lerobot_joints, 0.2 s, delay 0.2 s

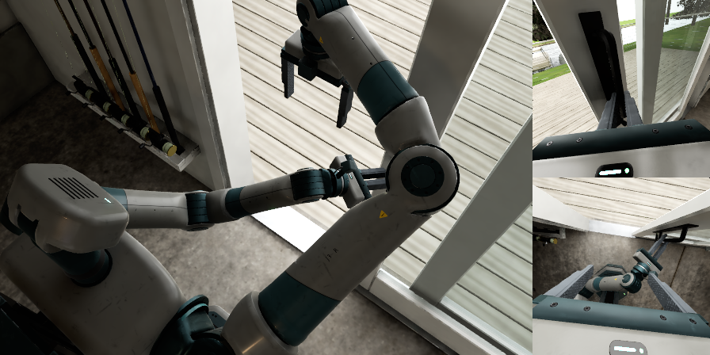R joints 115 19 -87 84 -67 103 -112, 598 -51 1216, 0 0 -100, 0 -100 0, 128. L joints 37 -11 -47 93 -3 -59 23, 705 -243 969, 77 -53 -35, -56 -83 0, 16. Torso joints 698. Camera 37 -402 2007, 38 35 -85, 62 -78 -4
{"right_j1.pos": 114.9, "right_j2.pos": 18.7, "right_j3.pos": -87.3, "right_j4.pos": 83.9, "right_j5.pos": -67.3, "right_j6.pos": 102.7, "right_j7.pos": -111.6, "right_grip.pos": 100, "left_j1.pos": 37.1, "left_j2.pos": -10.8, "left_j3.pos": -47.0, "left_j4.pos": 93.2, "left_j5.pos": -2.8, "left_j6.pos": -59.5, "left_j7.pos": 23.3, "left_grip.pos": 12, "t1.pos": 698.3}

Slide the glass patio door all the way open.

{"right_j1.pos": 114.9, "right_j2.pos": 18.3, "right_j3.pos": -87.3, "right_j4.pos": 83.7, "right_j5.pos": -67.3, "right_j6.pos": 102.7, "right_j7.pos": -111.6, "right_grip.pos": 100, "left_j1.pos": 46.4, "left_j2.pos": -17.7, "left_j3.pos": -56.9, "left_j4.pos": 76.3, "left_j5.pos": -3.0, "left_j6.pos": -52.1, "left_j7.pos": 34.4, "left_grip.pos": 0, "t1.pos": 698.2}
